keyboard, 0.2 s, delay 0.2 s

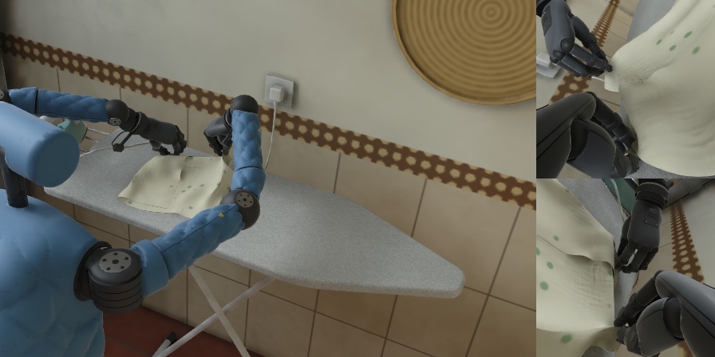R -55 975 1552, 22 94 27, -83 4 56, 0, tips 15 42 122, 24 55 126, 6 49 123, -13 48 121. L -206 1031 1612, 21 88 42, -98 20 7, 7, tips 17 -34 124, 24 -56 125, 6 -59 125, -13 -56 121. Camera 1930, 4 56 83, 100 -7 0

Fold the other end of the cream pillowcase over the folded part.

L> x7 thumb 0 -3 0 middle 0 3 0 ring 1 2 0
